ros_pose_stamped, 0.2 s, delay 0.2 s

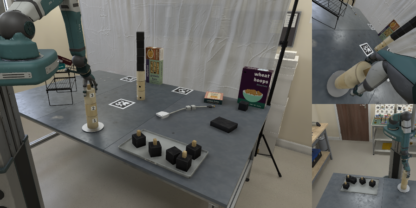R 233 435 248, -5 -8 -100, 42 90 -10, 87, tips 15 -4 124, 21 98 126, 4 98 126. Base. Camera 394 -917 730, 17 90 -39, 98 -18 1
pose: {position: {x: 0.2329, y: 0.4349, z: 0.2477}, orientation: {x: -0.214, y: -0.976, z: 0.046, w: 0.016}}
gripper: {position: 0.0869}
thumb: {thumb_x: 0.0151, thumb_y: -0.0041, thumb_z: 0.1243}
index: {index_x: 0.0214, index_y: 0.0978, index_z: 0.1256}
middle: {middle_x: 0.0041, middle_y: 0.0978, middle_z: 0.1257}
base: {forward: 0.0000, left: 0.0000, turn_left: 0.000}

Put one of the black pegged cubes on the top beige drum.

pose: {position: {x: 0.2417, y: 0.4316, z: 0.2860}, orientation: {x: -0.223, y: -0.974, z: 0.046, w: 0.016}}
gripper: {position: 0.0745}
thumb: {thumb_x: 0.0152, thumb_y: 0.0026, thumb_z: 0.1255}
index: {index_x: 0.0214, index_y: 0.0956, index_z: 0.1268}
middle: {middle_x: 0.0041, middle_y: 0.0967, middle_z: 0.1257}
base: {forward: 0.0001, left: 0.0000, turn_left: 0.000}
